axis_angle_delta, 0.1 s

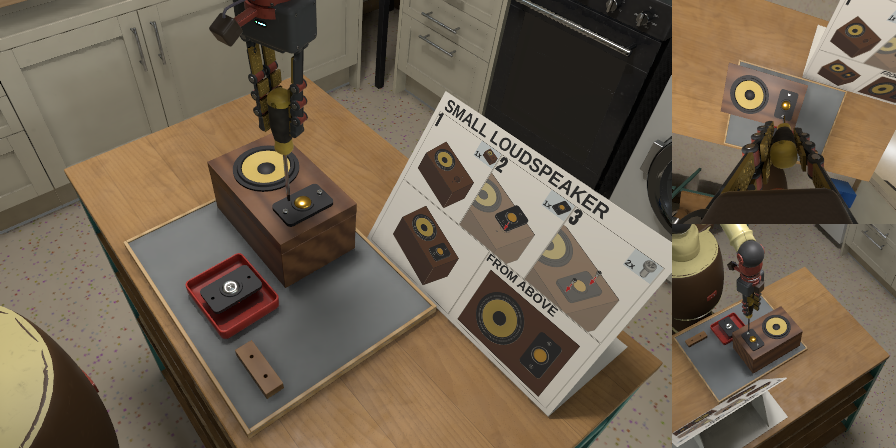R 567 -141 318, 0 0 -100, 8 -100 0, 31. Camera 120 -608 803, 52 43 -74, 64 -77 0

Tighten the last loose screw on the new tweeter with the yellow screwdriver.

position: 1.2 -0.2 0.2; rotation: 0.00 0.00 1.00 25.3; gripper: 2.1
